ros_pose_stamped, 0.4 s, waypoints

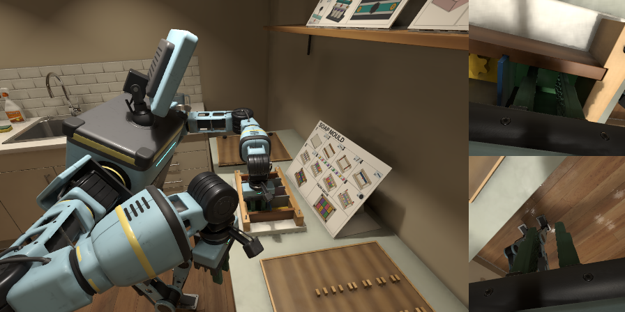R 420 -360 200, 0 0 -100, -24 -97 0, 22. L 478 5 44, 0 -1 -100, -97 -23 0, 24. Base. Camera 519 -677 674, -15 86 -49, 99 15 -4
right_pose: {position: {x: 0.4201, y: -0.3597, z: 0.2005}, orientation: {x: -0.993, y: 0.122, z: 0.002, w: 0.001}}
right_gripper: {position: 0.0218}
left_pose: {position: {x: 0.4779, y: 0.0050, z: 0.0442}, orientation: {x: 0.785, y: -0.619, z: 0.003, w: 0.001}}
left_gripper: {position: 0.0238}
base: {forward: 0.0000, left: 0.0000, turn_left: 0.000}

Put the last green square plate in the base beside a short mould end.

right_pose: {position: {x: 0.4201, y: -0.3598, z: 0.2004}, orientation: {x: -0.993, y: 0.122, z: 0.002, w: 0.001}}
left_pose: {position: {x: 0.4779, y: 0.0051, z: 0.0431}, orientation: {x: 0.785, y: -0.619, z: 0.004, w: 0.001}}
left_gripper: {position: 0.0398}
